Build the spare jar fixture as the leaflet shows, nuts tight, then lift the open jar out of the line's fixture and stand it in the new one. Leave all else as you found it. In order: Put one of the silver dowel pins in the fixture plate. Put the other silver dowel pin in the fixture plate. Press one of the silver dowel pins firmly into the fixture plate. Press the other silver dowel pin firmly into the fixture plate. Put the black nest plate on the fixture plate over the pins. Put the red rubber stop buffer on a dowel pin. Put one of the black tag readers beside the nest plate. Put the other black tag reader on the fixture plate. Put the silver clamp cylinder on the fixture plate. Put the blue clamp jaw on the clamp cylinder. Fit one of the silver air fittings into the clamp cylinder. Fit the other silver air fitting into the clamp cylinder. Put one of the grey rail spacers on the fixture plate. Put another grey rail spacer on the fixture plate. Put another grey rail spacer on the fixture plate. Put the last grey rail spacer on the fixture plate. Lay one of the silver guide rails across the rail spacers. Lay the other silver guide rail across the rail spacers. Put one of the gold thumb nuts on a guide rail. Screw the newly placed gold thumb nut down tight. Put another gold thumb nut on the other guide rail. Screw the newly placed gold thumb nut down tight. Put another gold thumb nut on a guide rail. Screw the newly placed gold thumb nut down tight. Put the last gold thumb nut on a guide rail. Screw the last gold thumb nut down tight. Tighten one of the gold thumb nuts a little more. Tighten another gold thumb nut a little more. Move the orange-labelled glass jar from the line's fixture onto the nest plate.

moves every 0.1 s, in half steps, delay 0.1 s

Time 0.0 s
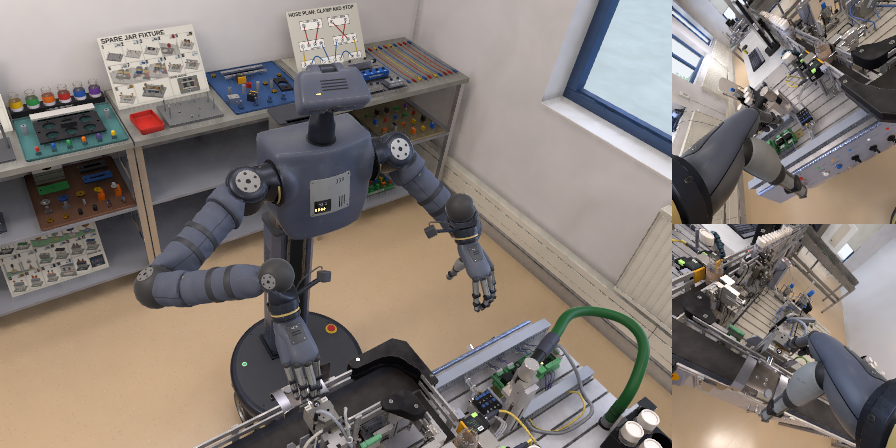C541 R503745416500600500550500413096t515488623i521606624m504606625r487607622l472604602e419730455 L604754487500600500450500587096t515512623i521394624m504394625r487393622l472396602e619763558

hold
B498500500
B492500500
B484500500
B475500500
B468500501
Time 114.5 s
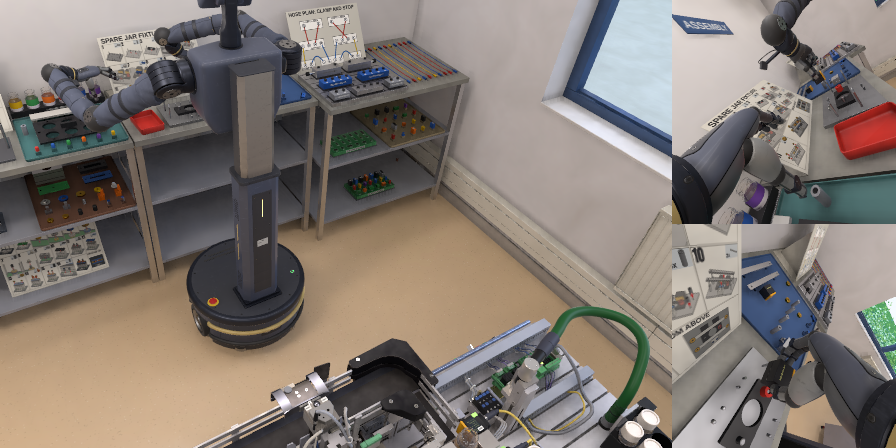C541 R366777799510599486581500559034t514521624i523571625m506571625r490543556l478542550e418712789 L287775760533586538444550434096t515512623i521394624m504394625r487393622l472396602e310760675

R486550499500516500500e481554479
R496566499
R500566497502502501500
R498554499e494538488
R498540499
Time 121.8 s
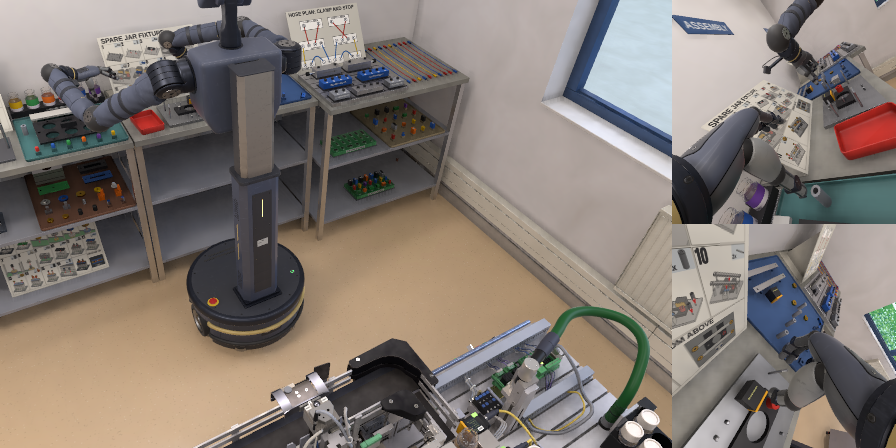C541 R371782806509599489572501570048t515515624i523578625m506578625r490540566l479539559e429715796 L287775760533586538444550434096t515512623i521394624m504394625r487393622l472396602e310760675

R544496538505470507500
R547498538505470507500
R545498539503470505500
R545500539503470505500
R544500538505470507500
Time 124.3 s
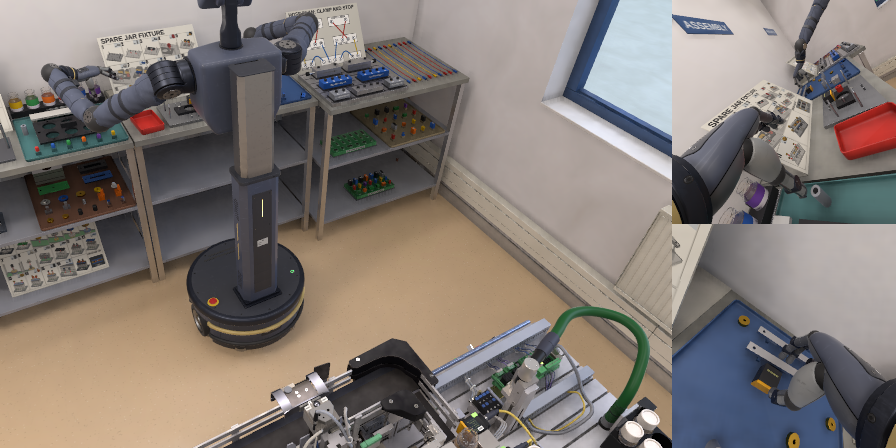C541 R409794863499600499450500586048t515515624i523578625m506578625r490540566l479539559e487713807 L287775760533586538444550434096t515512623i521394624m504394625r487393622l472396602e310761675

hold
hold
hold
R501504498
R501508498
R501510498501502498500
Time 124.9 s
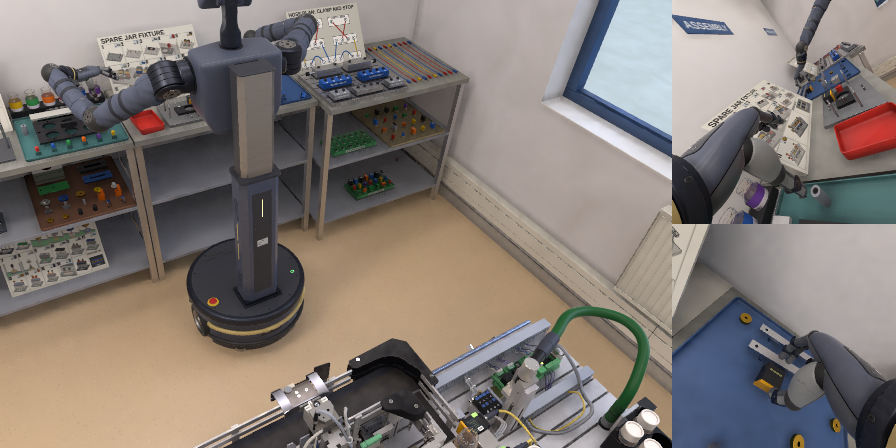C541 R409796863499600499449500586048t515515624i523578625m506578625r490540566l479539559e487714808 L287775760533586538444550434096t515512623i521394624m504394625r487393622l472396602e310761675

R501512498
R503514497
R501514498500502500500
R501514498
R500512500
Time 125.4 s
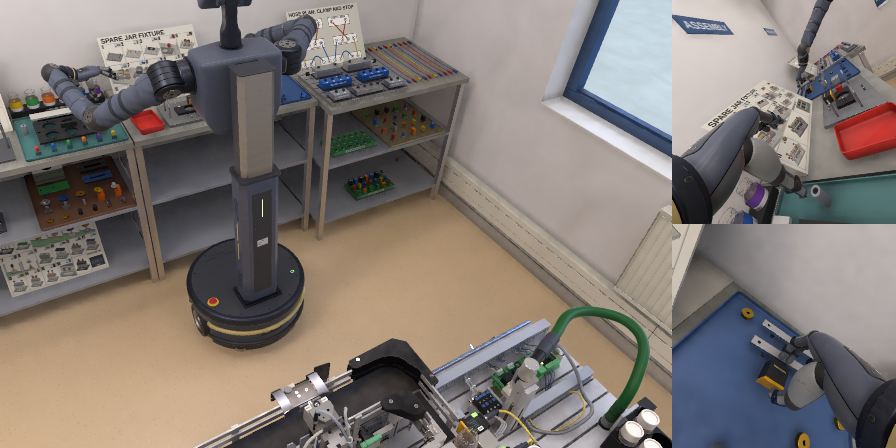C541 R409799862500600500451500587048t515515624i523578625m506578625r490540566l479539559e486716808 L287775760533586538444550434096t515512623i521394624m504394625r487393622l472396602e310761675

R500510500
R500506500500502500500
R500504500
hold
hold
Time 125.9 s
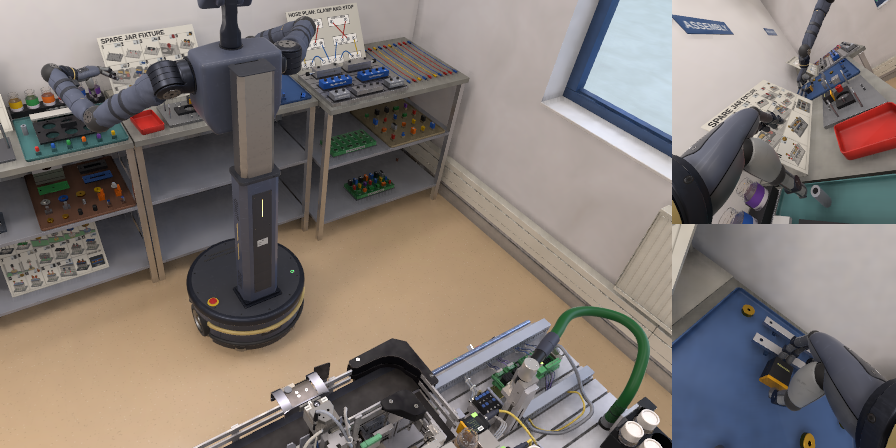C541 R409801862500600500452500588048t515515624i523578625m506578625r490540566l479539559e485717808 L287775760533586538444550434096t515512623i521394624m504394625r487393622l472396602e310761675

hold
Rt500505500i501495500m500495500
hold
Ri500495500
Rt500504500i500499500m500495500
Ri500501500m500495500
Rt500499500i500499500m500501500
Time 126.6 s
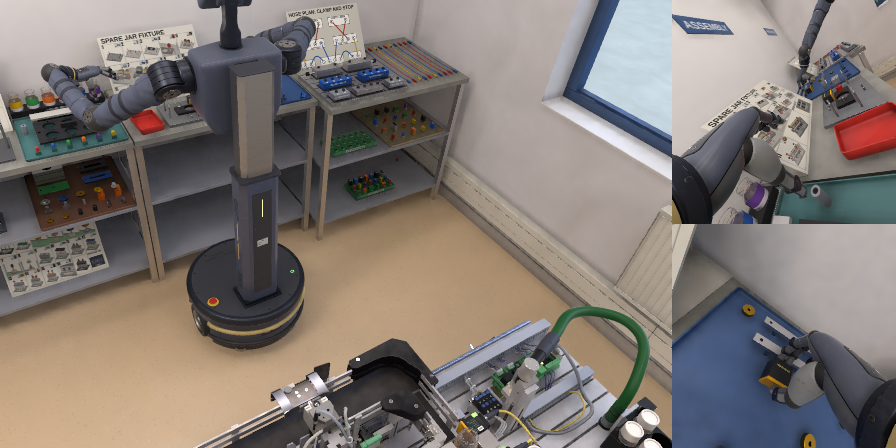C541 R409801862500600500452500588038t515520624i524574625m506573625r490540566l479539559e485717808 L287775760533586538444550434096t515512623i521394624m504394625r487393622l472396602e310761675

Rt500507499i499495499m500497499r500500499
Rt501516496i499491498m500493497r500500497l500500498
Rt502523495i499488498m500489497l501500497
Ri499489498r500500497
R500498500t502522495i499488498m499489497r500500497l501501497
